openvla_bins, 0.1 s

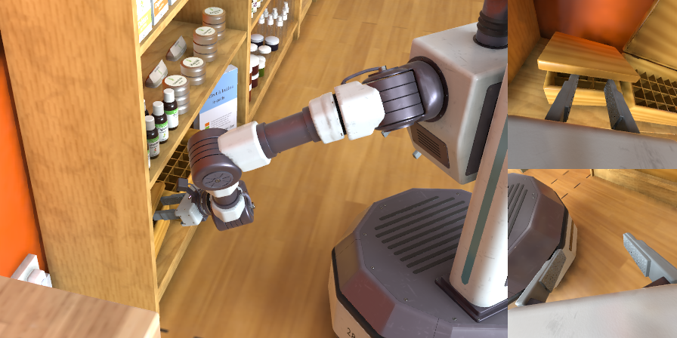R 396 -71 1921, -67 74 -4, -61 -52 60, 104. L -238 98 1777, -85 13 50, 33 -63 71, 44. Camera 1356, 3 -80 -60

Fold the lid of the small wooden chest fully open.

128 128 128 128 128 128 255 127 127 127 125 128 132 108
